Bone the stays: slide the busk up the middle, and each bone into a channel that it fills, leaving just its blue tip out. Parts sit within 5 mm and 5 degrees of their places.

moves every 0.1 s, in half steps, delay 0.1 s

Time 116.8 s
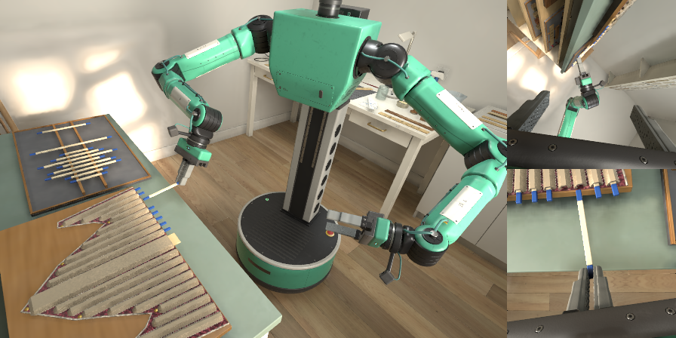C535 R454646431465586464428500569007e426595532 L555625379407508537473418450110e673597420

R497496505
R497494507
R494494504
R493496501
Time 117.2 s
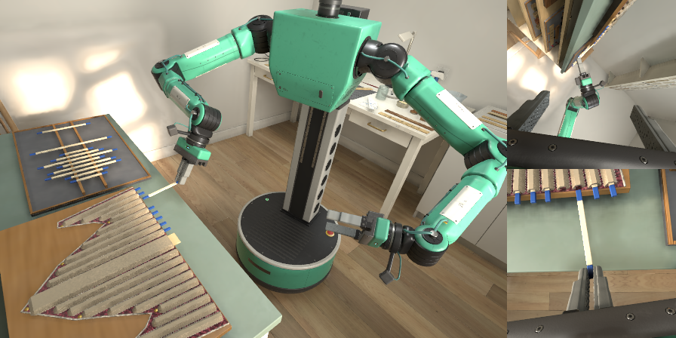C535 R453645432465587464428500569007e426595532 L555625379407508537473418450110e672597420

R490498498
R490500493
R489500490
R490498493
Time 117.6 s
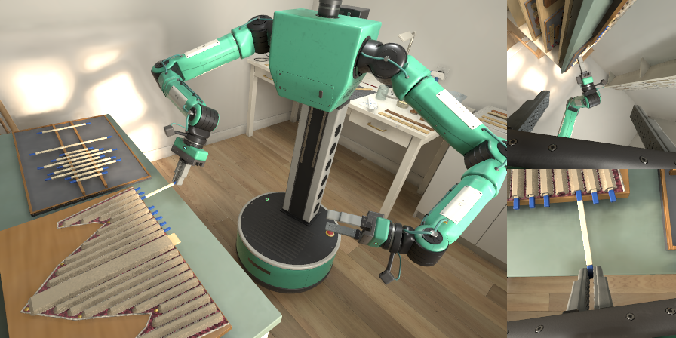C535 R451646430466587464428500569007e426595532 L555625379407508537473418450110e672597420

R493496497
hold
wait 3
R498498504
R497498505
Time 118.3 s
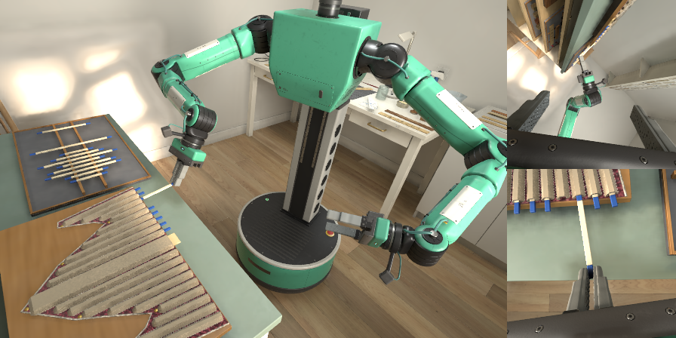C535 R450645429466587464427500569007e426595532 L555625379407508537473418450110e672597420

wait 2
R498498504
hold
R496498500
R482500483e502494486
